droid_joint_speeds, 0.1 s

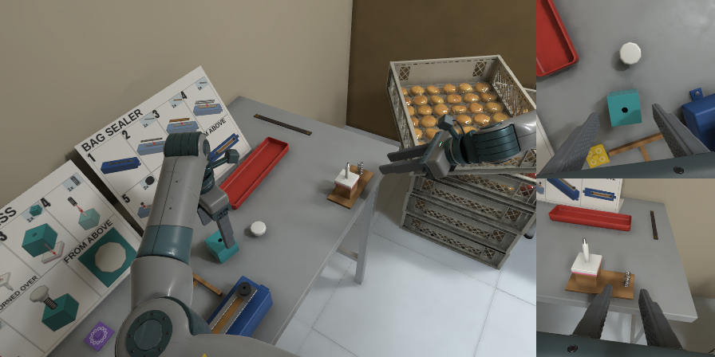R joints 73 49 -86 130 -152 65 -112, 641 -129 87, 73 32 -60, 41 -91 0, 43. L joints 85 42 -79 76 85 -96 -45, 711 344 89, 0 0 -100, -98 -20 0, 85. Torso joints 673. Camera 180 427 782, 63 -28 -72, -51 -85 -11

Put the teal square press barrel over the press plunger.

[0.00, 0.00, 0.00, 0.00, 0.00, 0.00, 0.00, 0.67, -0.07, -0.01, -0.01, -0.02, -0.04, 0.07, -0.01, 0.34, 0.000]
